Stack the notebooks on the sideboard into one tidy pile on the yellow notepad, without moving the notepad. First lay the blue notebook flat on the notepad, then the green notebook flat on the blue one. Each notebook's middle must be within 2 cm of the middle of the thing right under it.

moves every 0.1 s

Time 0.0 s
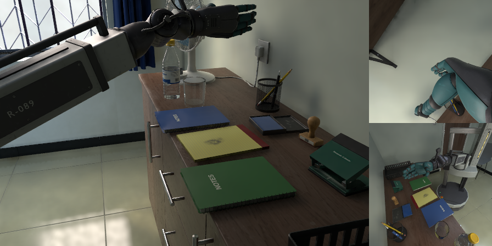C524 R531521471537493593593500463093t515490622i521603619m504605623r487605619l472601598e468535421

R501500501
Rt507504501i500503499m500501500
Rt534523501i501509496m500510498r500504498
Rt556553489i503523487m500522492r498514493l497504497
R500501500t551578469i505529479m500531485r497523486l494509493
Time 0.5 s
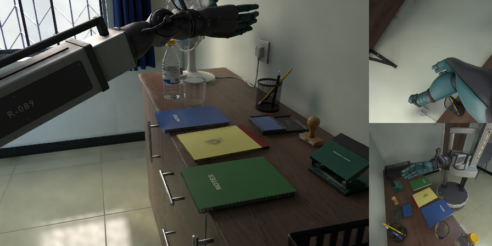C524 R531521471537493593593500463088t549511623i522614614m504615621r487610617l471602598e468535421

Rt515587455i504526478m501534477r496529478l491515487
Rt488564462r497520483l492515485
R501500501t478535479i501503496m500509492l495506494
Ri500496504m500499500r499505494l498502497
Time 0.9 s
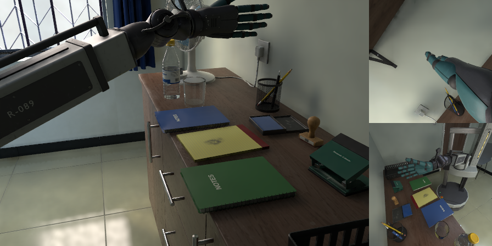C524 R531521471537493593593500463030t564598577i526639594m505648599r483638596l462619584e468535421

Rt494503499i499484513m500491508r500499501l499499501
Rt501498503i498467516m500473516r501484511l500496504
Rt505494504i498459511m500457515r502465517l503478512
Rt506494504m500458508r503460513l505466512
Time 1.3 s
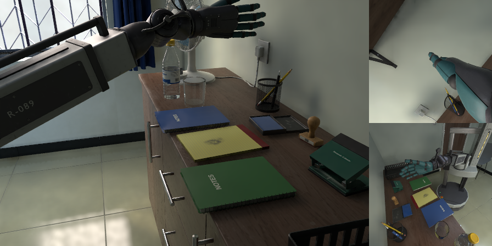C524 R531521471537493593593500463006t559601577i525614610m504630612r484630603l461615587e468535421

Rm500474501r502466504l505468507
Ri499493498m500489499r501480500
Rm500495499r501489499
Rl501495499
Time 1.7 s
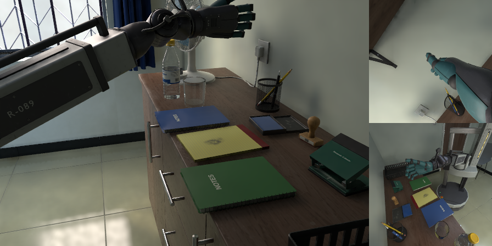C524 R531521471537493593593500463000t564596580i523590610m505595616r486589611l467580597e468535421

R497505502495501498500i500499500r500498500
R493513504487502495500
R488519505481502493500
R486523507478503492500
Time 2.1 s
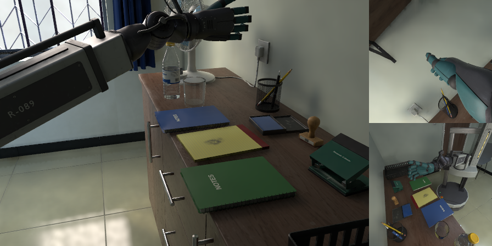C524 R529525472538502592592492462000t564596580i523589610m505593616r486587611l467577596e465537421

R485524507476503491500
R485525508475503491500
R485524508476503491500
R485525508476503491500
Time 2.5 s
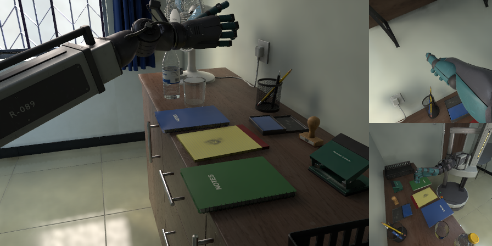C524 R522537475545530584587464466000t564596580i523589610m505593616r486587611l467576596e459541424

R485525508476503491500
R485526509475503491500
R486526509475504491500
R486527510476503491500
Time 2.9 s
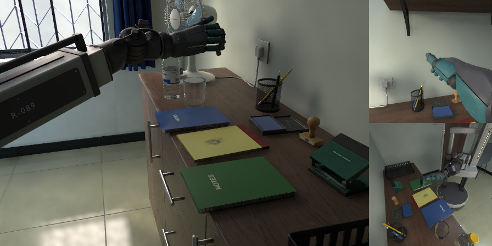C524 R516549478555551567579443478000t564596580i523589610m505593616r486587611l467576596e452546429

R487529510476503492500
R488531510475503493500
R491534511474502494500
R493538512474502495500
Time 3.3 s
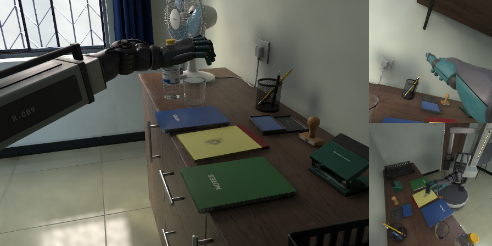C524 R511562481563564543572430498000t564596580i523589610m505593616r486587611l467576596e446553437

R499541513476502497500
R505543513479501500500
R512544512483500505500
R519541510488500509500
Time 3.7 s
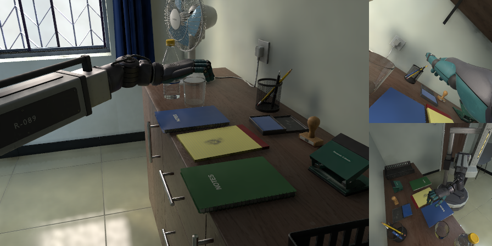C524 R513580485564574521571432518000t564596580i523589610m505593616r486587611l467576596e448562445

R524537509493500511500
R527536509495500512500
R526533508497500512500
R522529507497500510500
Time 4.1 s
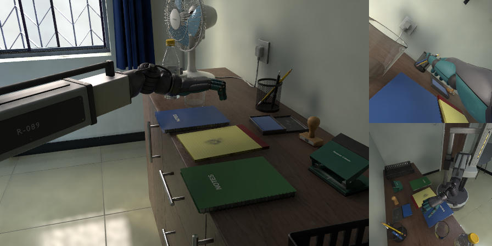C524 R522595488552584515581446523000t564596580i523589610m505593616r486587611l467576596e460567451

R515519504498500507500
R507508502
hold
hold
hold
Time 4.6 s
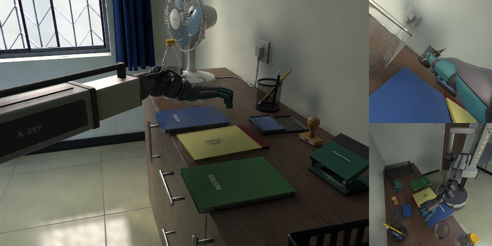C524 R526601489546588513584452524000t564596580i523589610m505593616r486587611l467576596e465569453

hold
Re500499500
R500501500
Re500499500
Re500499500
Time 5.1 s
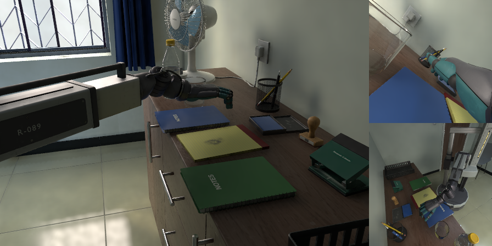C524 R526601489547588513584452524000t564596580i523589610m505593616r486587611l467576596e465569453

Re500497500
Re500498500
Re501497500
R501501501e501498500
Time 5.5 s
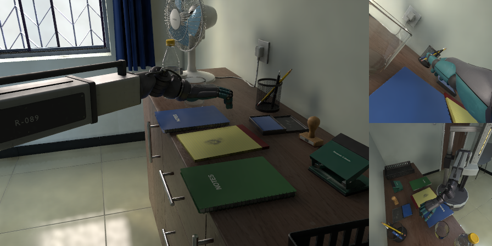C524 R526601489547588513584452524000t564596580i523589610m505593616r486587611l467576596e465568453

Re500496500
Re500497500
Re500497500
Re500497500
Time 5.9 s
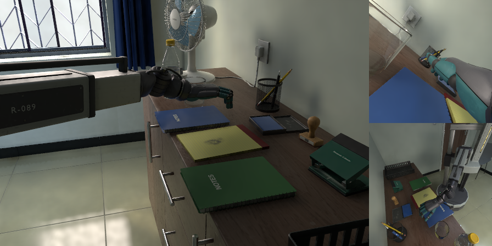C524 R526601489547587513584452524000t564596580i523589610m505593616r486587611l467576596e465566453

Re500496500
R501499500e500496500
hold
Re500499499
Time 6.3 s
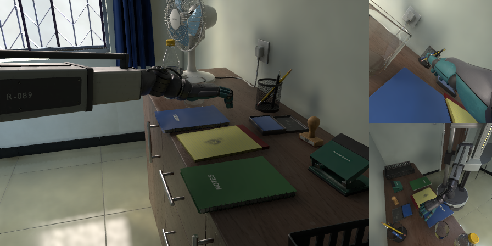C524 R526601489547587513584452524000t564596580i523589610m505593616r486587611l467576596e465565454

R500500500
hold
hold
hold
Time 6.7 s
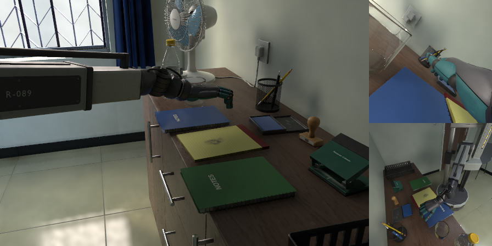C524 R526601489546588513584452524000t564596580i523589610m505593616r486587611l467576596e465565454

hold
R500509503
R499519505
R498521504
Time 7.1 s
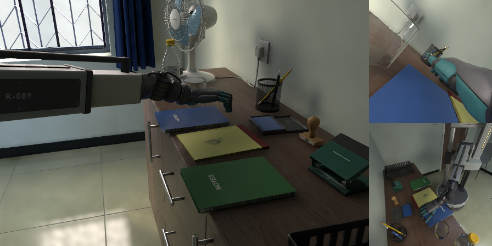C524 R526606490546588513584452524000t564596580i523589610m505593616r486587611l467576596e465568455

R496517501
R487509497
R477504494
R473501492
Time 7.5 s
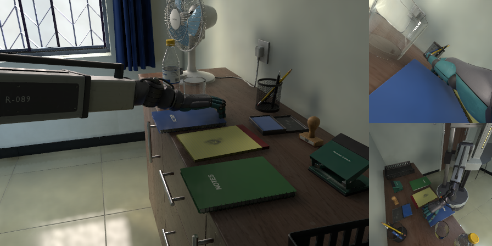C524 R520609489546588513584452524000t564596580i523589610m505593616r486588611l467576596e461571453

R476498493500500499500
R485486496501501497500
R490474497502502495500
R484468493502505492500
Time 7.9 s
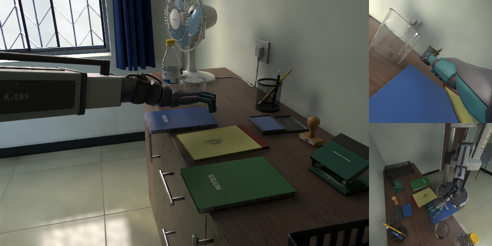C524 R512602487551585514582447522000t564596580i523589610m505593616r486587611l467576596e453568451

R472469487502508489500
R463471484502511487500
R459475482502513487500
R457480482501514486500
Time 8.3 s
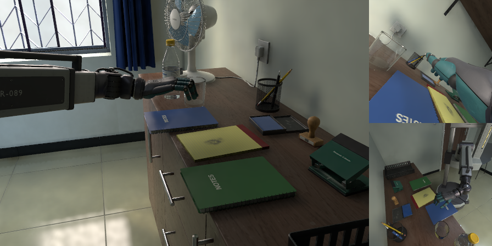C524 R497590480567574507573433508000t564596580i523589610m505593616r486587611l467576596e436565449

R455484481501515486500
R454489481500515485500
R455494481500515485500
R462497484499513488500
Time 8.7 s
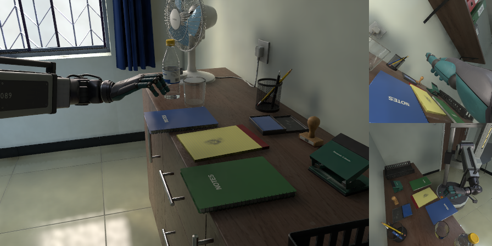C524 R479585471581558492558418494000t564596580i523589610m504593616r486587611l467576596e417570451

R471499488499511491500
R485500494
R495501498499503498500
hold
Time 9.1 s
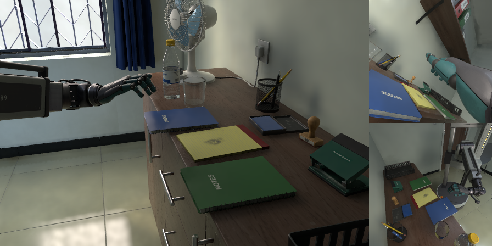C524 R473584469584552486551415490000t564596580i523589610m505593616r486587611l467576596e411573452

hold
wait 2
R502500500
R503500500
hold
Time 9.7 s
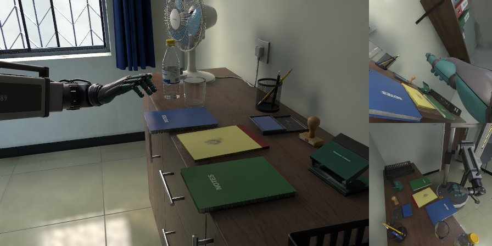C524 R474584469584552485552415490000t564596580i523589610m505593616r486587611l467576596e411573453

hold
R501501501
hold
Rt502498501i500501501
Rt511480513i499504506m500502502r500501501
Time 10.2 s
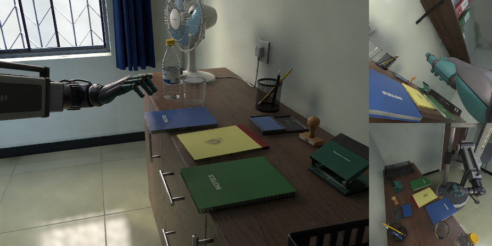C524 R474585469584552485552415490000t565595580i523589610m505593616r486587611l467576596e411573453

Rt507450531i499510509m500503504r501506505l501505503
Rt481423540i498516506m500509506r501516507l502514505
Rt447416529i499510503m500510505r501516507l503521502
Rt446441513i499504501r501514502l503520498
